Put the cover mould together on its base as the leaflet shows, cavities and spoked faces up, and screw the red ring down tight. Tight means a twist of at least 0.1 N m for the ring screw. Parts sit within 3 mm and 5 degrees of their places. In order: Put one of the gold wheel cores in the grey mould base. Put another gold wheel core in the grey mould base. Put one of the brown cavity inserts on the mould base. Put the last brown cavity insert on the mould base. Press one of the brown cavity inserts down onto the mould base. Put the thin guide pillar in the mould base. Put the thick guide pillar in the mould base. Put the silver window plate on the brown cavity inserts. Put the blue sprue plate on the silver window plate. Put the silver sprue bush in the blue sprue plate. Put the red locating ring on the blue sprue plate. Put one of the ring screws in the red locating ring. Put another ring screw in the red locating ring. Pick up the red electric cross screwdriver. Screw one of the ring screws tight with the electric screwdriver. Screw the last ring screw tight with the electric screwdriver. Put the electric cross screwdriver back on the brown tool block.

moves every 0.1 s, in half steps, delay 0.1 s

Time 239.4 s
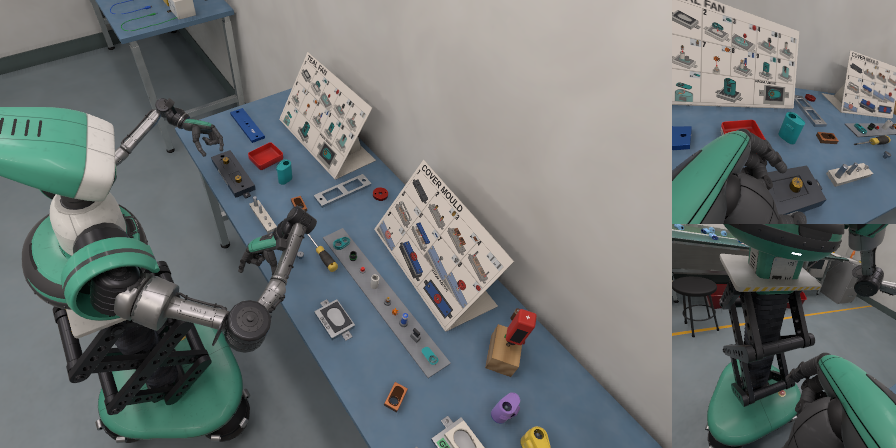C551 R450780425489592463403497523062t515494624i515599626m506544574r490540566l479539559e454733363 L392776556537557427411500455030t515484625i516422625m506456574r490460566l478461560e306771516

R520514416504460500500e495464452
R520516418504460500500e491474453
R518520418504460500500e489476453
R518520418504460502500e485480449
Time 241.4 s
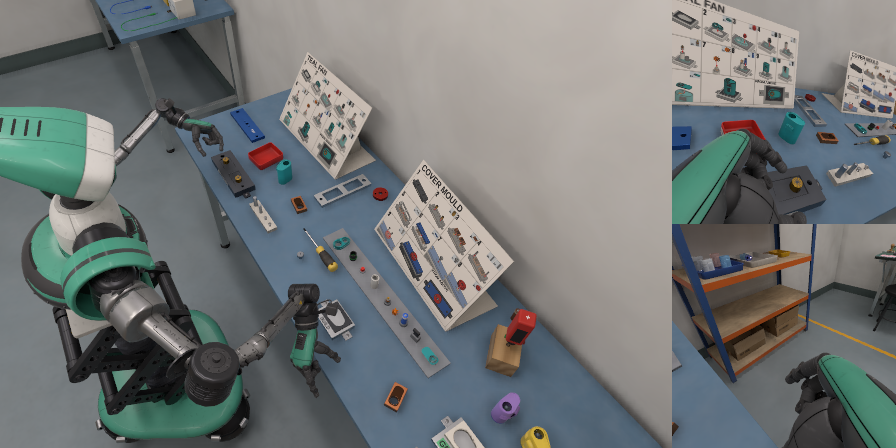C551 R501792358554578469449501414062t515494624i515599626m506544574r490540566l479539559e443723336 L392776556537557427411500455030t515484625i516422625m506456574r490460566l478461560e306771516

R611504501495492490500
R600506510498498496500e537498569
R584508514500502500500e543474584
R570504515500504500500e542452598
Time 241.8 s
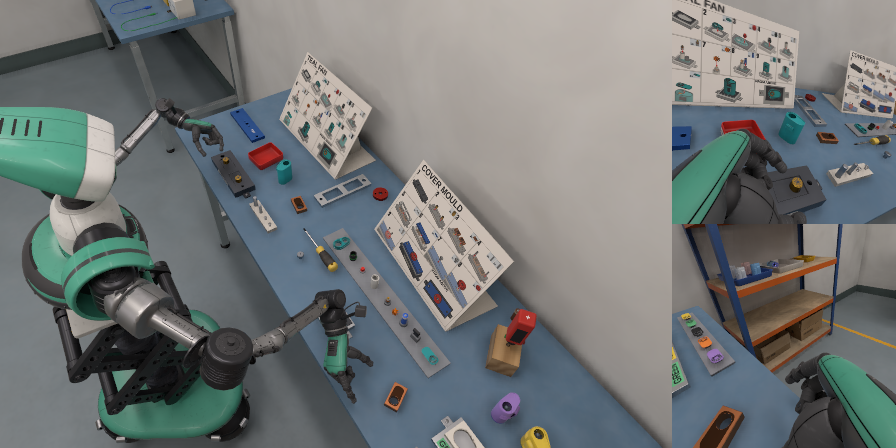C551 R525793357559574469454499411062t515494624i515599626m506544574r490540566l479539559e452722350 L392776556537557427411500455030t515484625i516422625m506456574r490460566l478461560e306772516

R556500513500504500500e534444601
R543494510500504500500e522446596
R526492503500504498500e511464567
Re503482530
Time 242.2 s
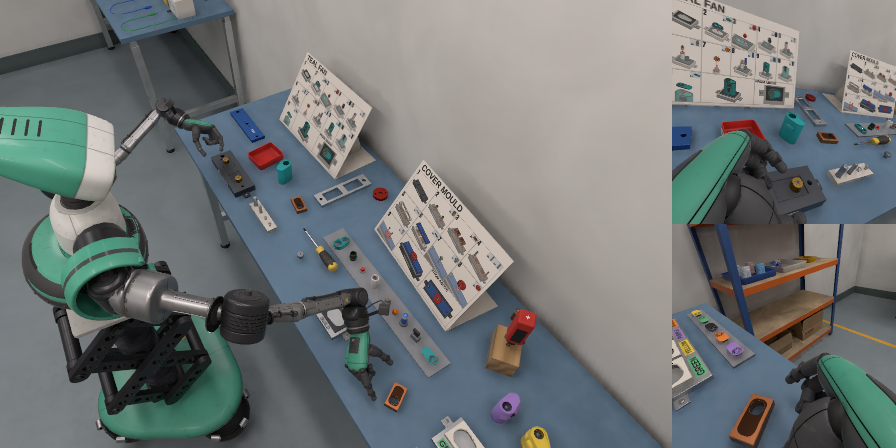C551 R534794359558574468452499412062t515494624i515599626m506544574r490540566l479539559e457715365 L392776556537557427411500455030t515484625i516422625m506456574r490460566l478461560e306772516

R500498498
hold
R500498500
hold
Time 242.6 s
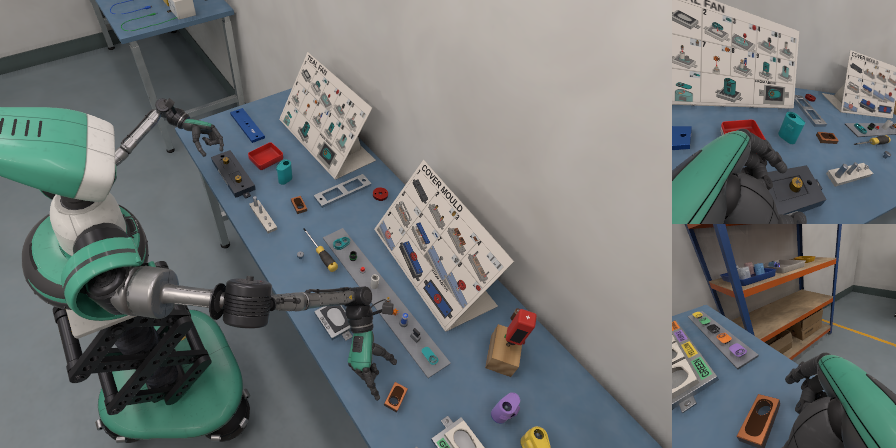C551 R536793359559574467451500413062t515494624i515599626m506544574r490540566l479539559e457712369 L392776556537557427411500455030t515484625i516422625m506456574r490460566l478461560e306772516

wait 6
R498500500
hold
hold
hold
R490496497502506502500t500505500i500496500
R479494492502514502500t500511500i500490500
